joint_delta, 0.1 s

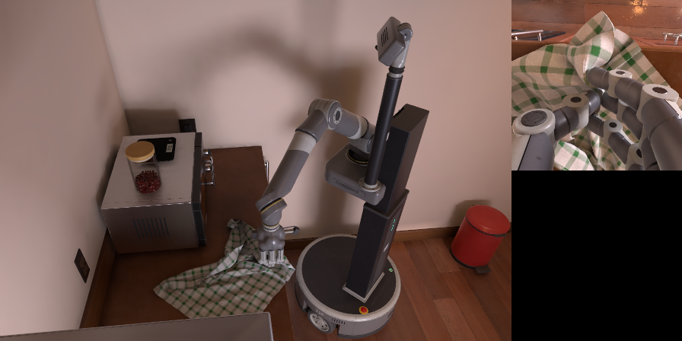R joints -79 46 17 75 -34 72 -57, 69 661 1001, 1 -1 -100, -70 71 -1, 0, tips 0 -9 176, 30 -1 176, 0 14 180, -30 -2 175. Torso joints 807. Camera -479 1373 2166, 50 -58 -64, -77 -64 -1

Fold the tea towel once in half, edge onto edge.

R500501500499500501499500t500513494i500500499m500487496r500500500
